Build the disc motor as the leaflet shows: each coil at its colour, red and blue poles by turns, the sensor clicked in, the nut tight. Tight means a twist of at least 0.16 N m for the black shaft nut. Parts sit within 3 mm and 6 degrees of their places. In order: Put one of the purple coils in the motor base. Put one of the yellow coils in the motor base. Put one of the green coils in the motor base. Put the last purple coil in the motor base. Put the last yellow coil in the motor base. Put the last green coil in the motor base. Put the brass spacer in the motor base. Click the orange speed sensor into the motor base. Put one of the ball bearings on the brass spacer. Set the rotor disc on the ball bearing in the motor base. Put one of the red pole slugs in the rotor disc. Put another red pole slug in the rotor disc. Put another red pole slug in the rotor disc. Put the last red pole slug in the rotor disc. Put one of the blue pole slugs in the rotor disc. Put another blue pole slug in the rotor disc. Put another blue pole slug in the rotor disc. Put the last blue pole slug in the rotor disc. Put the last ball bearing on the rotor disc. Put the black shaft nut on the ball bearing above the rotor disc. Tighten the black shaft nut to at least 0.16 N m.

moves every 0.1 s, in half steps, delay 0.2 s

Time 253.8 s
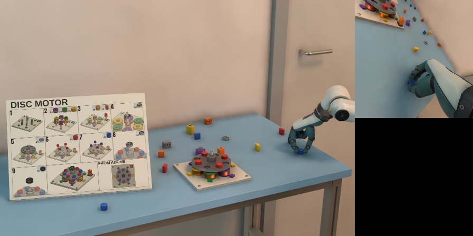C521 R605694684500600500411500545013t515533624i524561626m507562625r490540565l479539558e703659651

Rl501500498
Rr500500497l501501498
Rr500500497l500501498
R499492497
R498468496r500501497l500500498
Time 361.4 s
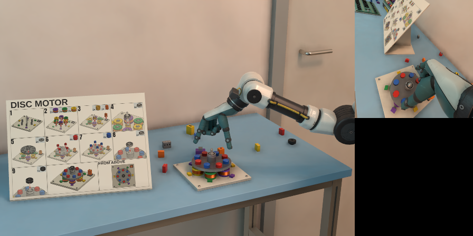C521 R525672647490596475411502545072t515487623i515604624m506544574r490540566l478539559e626650632

R542500529502518496500t500509500i500490500
R553502536502524496500t500510500i500489500
R564502545504528495500t500512500i500490500
R573504551504532492500t500510500i500490500
R577504556504534492500t500502500i500497500
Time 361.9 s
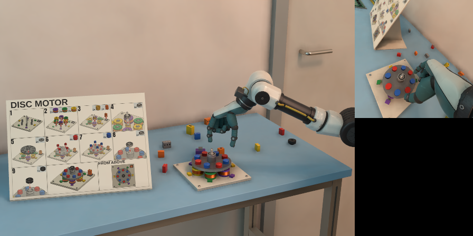C521 R534673655489597478419504558042t515508625i515585626m506544574r490540566l478539559e633654635

R581506558504536492500t500500499i500496500
R584506560506538491500t500498500
R586504562506538491500t500503499i500494499m500500499r500500499
R587506563506538491500t500503500i500499500m500499500r500499500l500500501
R586506562504538492500t500505499i500496499m500500499r500500499l501500500
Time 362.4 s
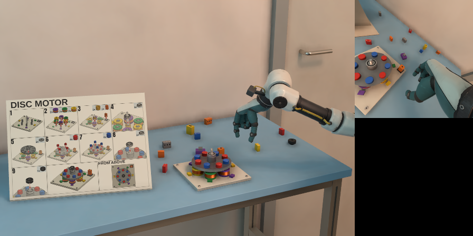C521 R555675671490598486442505581030t515515624i515576626m506544574r490540566l478539559e648658646

R586506562504538492500t500501500i500502500m500500501r500500501
R584506563505538489500
R584506563505538489500
R584504563506538491500
R583504561506538491500
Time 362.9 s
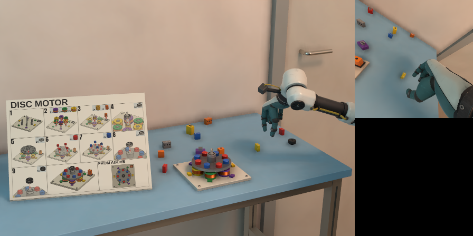C521 R579677688493600493474505597026t515519624i515574625m506544574r490540566l479539559e665654663

R575504554504534492500
R562506546503528493500
R541512530502520496500
R519516513500510497500
R507512503
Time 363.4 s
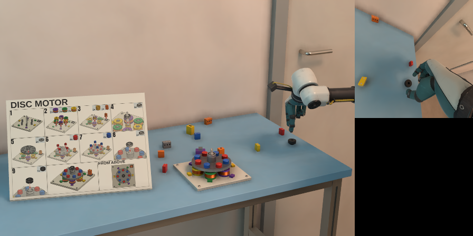C521 R600680705499600499507501600026t515518624i515575625m506544575r490540566l479539559e680636683

hold
hold
hold
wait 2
R496498498
hold
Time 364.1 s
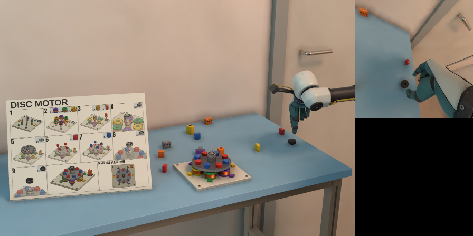C521 R602682707500600499511501599026t515518624i515575625m506544575r490540566l479539559e681635684

hold
hold
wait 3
R499514498502500499500
R500532500
R499540498503500500500
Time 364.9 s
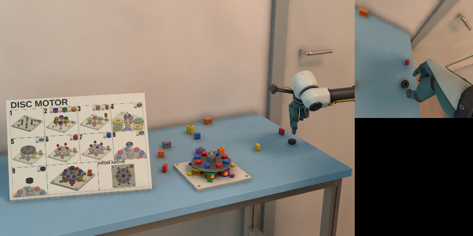C521 R602682707500600499511501599026t515518624i515575625m506544575r490540566l479539559e681636683

R499538498
R499536498
R500528500
R502516499
hold
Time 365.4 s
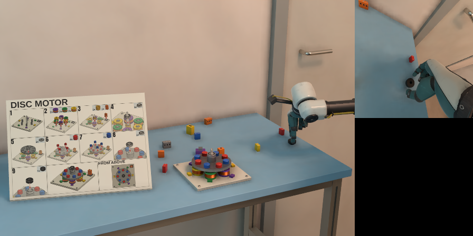C521 R602693707500600500511500599026t515518624i515575625m506544575r490540566l479539559e680645674

hold
Rt500506500i500495500
Rt500512500i500489500
Ri500489500
Rt500502500i500498500
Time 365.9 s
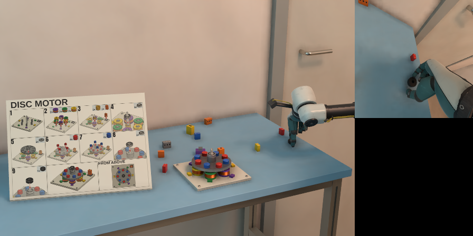C521 R602695707500600500511500599023t515521624i515573625m506544575r490540566l479539559e680647673

Rt501506498i501493498m500500498r500500498l500500499
R499498498t501513496i502487496m500500497r500500497l500500497
Rt501516495i502485495
Rt501516496i502484496m500500497r500500497
Rm500500497r500500497l501501498
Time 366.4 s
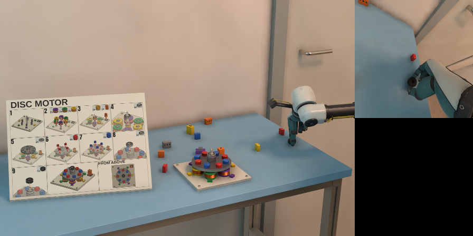C521 R602695707500600500511500599014t515527624i515567625m507544572r490540564l479539557e680647673

Rm500500497l501501498
Rm500500497r500500497l501501498
R499492498m500500497r500500497l500500498
R498470497
R495444493m500500497r500501497l500500498
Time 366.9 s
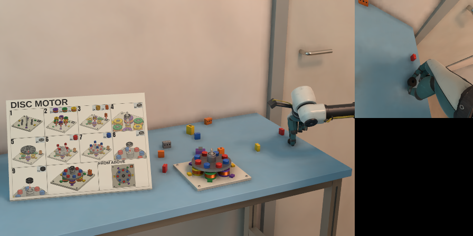C521 R602695707500600500511500599013t515527624i515567625m507544568r490540560l479540554e680647673

R484424484
R466418473m500500497l500501498
R445430458500488500500
R432450445499474498500m500501498r499501499
R422468438499470498500
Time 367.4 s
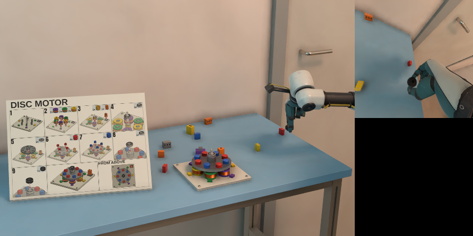C521 R597679703500600501510499599013t515527624i515567625m507544564r490541557l479541552e676643677

R418480436500472500500
R416486434501474502500t502516496r500502499l500501500
R419486435501476502500
R418486433500476500500
R416486434500476500500
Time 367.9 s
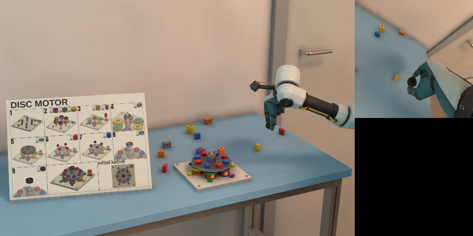C521 R576672687500600500485500599014t515527624i515567625m507545563r490542556l478542551e655656655

R418486436501476502500
R420484436501476502500
R422484435501476502500
R421484434500476500500
R419486435500476500500
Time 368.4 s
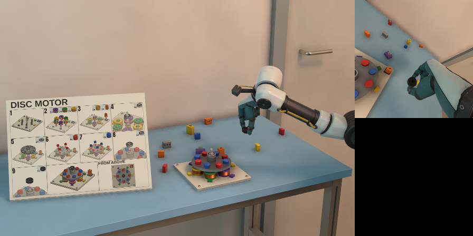C521 R553669670501600500463500593014t515528624i515567625m507545563r490543556l478542551e635655634

R422486438500476503500
R429488442500474503500
R439490448500472503500
R447498457498482501500
R458508466500494500500
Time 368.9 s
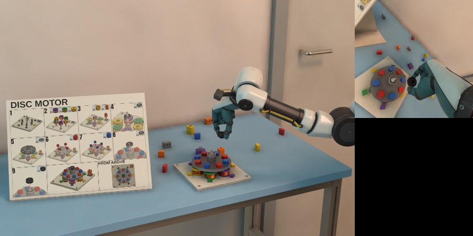C521 R532666654500600500442500582014t515528624i515567625m507545563r490543556l478542551e621647620

R479520481
R494526492
R503518498
R504504499500500503500
hold
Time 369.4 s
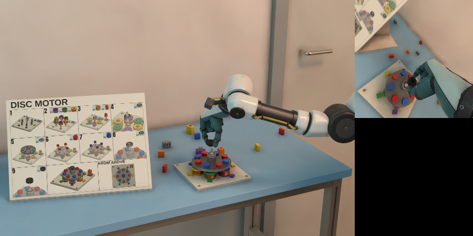C521 R524671648501600500438500578014t515528624i515567625m507545563r490543556l478542551e616643616

R502496499
hold
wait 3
R503496498
R506496498
hold
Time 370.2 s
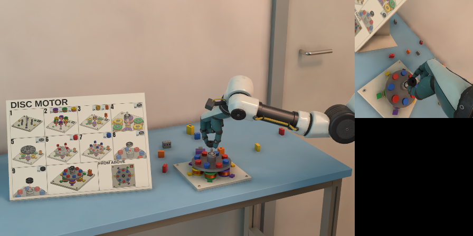C521 R524672648500600500438500578014t515528624i515567625m507545563r490543556l478542551e617644616

hold
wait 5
R504498495502500503500
R504502495
R504504495
R502504499
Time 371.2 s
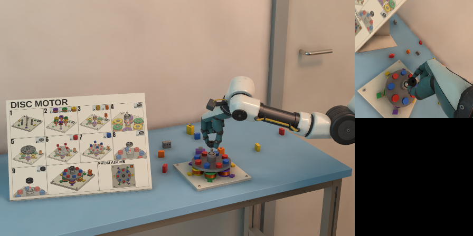C521 R525672647499600501438499578014t515528624i515567625m507545563r490543556l478542551e617645616

R502508499
R502508499
R503506498
R503506498
R503506498
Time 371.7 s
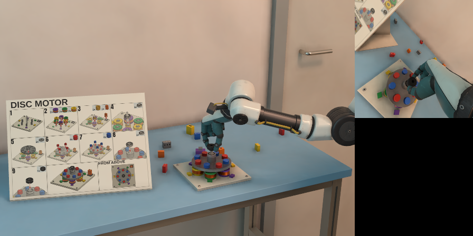C521 R525674647498600501438498578014t515528624i515567625m507545563r490543556l478542551e618645616

R502504499
hold
R503494498
hold
R500496497
hold
